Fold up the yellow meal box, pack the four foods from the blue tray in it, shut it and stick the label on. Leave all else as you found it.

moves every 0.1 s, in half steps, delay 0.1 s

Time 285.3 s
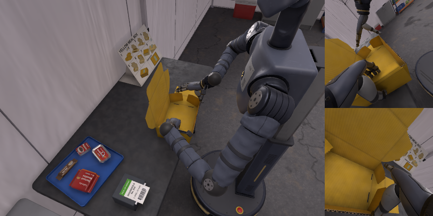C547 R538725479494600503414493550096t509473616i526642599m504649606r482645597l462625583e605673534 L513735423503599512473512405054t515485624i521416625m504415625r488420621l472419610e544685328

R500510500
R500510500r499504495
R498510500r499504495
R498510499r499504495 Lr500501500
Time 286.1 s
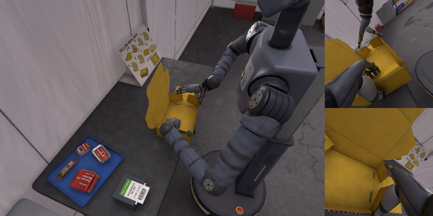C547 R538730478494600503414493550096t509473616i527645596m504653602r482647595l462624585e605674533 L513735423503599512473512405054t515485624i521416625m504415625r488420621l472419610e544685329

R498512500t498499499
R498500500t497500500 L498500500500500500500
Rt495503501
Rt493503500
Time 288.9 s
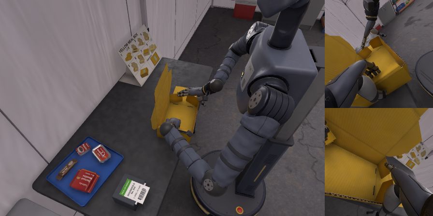C547 R541734477493600504414492550096t496476614i527645595m504656599r482645597l462624585e608675532 L513735423503599512473512405052t515485624i521418625m504417626r488420621l472422610e544685328

Rm504490510
Rm503494507
Rm502495504
Rm499496503
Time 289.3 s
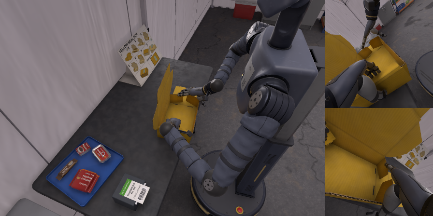C547 R541734477492600504414491550096t496476614i527645595m507653603r482645597l462624585e609675531 L513735423502599512473512405052t515485624i521418625m504417626r488420621l472422610e544685328

Rt501505503m497500499
Rt502514506m495499500
Rt503517507m495499501
Rt503515505m497497505
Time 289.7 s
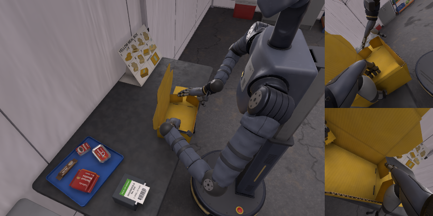C547 R541735477493600504414492550096t497481617i527645595m504654600r482645597l462624585e609676531 L513735423503599512473512405052t515485624i521418625m504417626r488420621l472422610e544685328

Rt500506502m499496506
Rt497502499m502496505
Rt497500499m506493507 Lt499494499i500505500m500505499l500501500
Rm508494506
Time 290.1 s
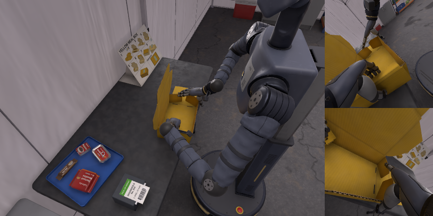C547 R541735477493600504414492550096t497491621i527645595m501655601r482645597l462624585e609675531 L513735422502599512473512404052t515485625i521418625m504417626r488420621l472422610e544685328

Rm508493507
Rt500500501m505493507
hold
Rm494501499
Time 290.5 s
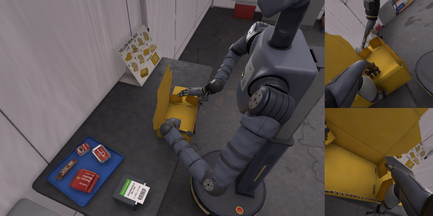C547 R541734477492600504414491550096t496491620i527645595m509652603r482645597l462624585e609676531 L513735423502599512473512404052t515485624i521418626m504418625r488420621l472423610e544685328

Rm490502498
Rm489502498
Rm490500500
Rm496496504
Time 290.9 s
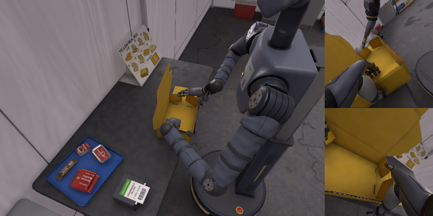C547 R541735477493600504414492550096t496490620i527645595m500656599r482645597l462624585e609676531 L513735423503599512473512404052t515485624i521418626m504418625r488420621l472423610e544685328

Rm504496505
Rm511501499
Rm511505494
Rm511504494
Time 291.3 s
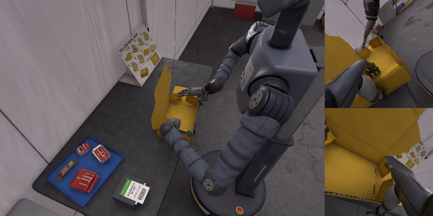C547 R541734477493600504414492550096t496490620i527645595m499654602r482645597l462624585e609675531 L513735423502599512473512404051t515485624i521418626m504418625r488420621l472423610e544685328

Rm511504494
Rm509503494
Rm504503494
Rm496502497
